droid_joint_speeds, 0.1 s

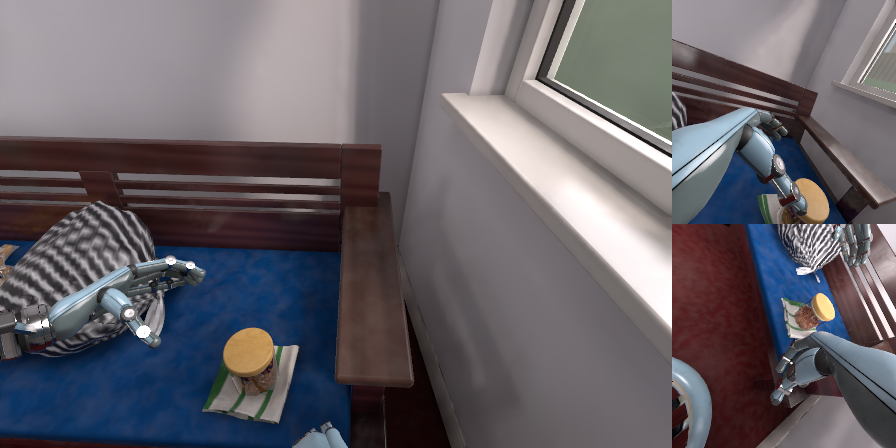R joints 26 25 -60 135 -1 -105 38, 313 -4 579, -30 -33 -90, 81 42 -42, 37, tips 16 62 127, 25 116 128, 6 116 127, -11 117 122, -28 119 106. L joints 42 78 -55 85 0 37 131, 574 223 699, -26 -83 -50, -95 30 0, 108, tips 16 -23 126, 25 -156 127, 7 -156 127, -12 -156 122, -28 -156 103. Torso joints 201. Head -6 40. Camera 207 -8 1163, 76 -8 -65, -10 -99 0

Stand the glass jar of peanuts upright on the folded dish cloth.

done
